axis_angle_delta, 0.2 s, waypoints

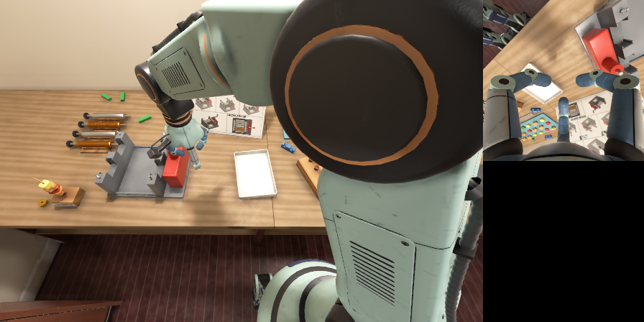R 360 351 219, 0 0 -100, 91 42 0, 42, tips 0 -29 133, 25 15 132, -25 15 133. Base. Head 0 57. Camera 37 211 696, 54 0 -84, 0 -100 0

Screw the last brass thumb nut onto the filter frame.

position: 0.0 -0.1 0.0; rotation: -0.29 0.49 -0.82 0.4; gripper: 4.2; thumb: 0.0 0.0 0.0; index: 0.0 0.0 0.0; middle: 0.0 0.0 0.0
base: 0.0 0.7 0.0
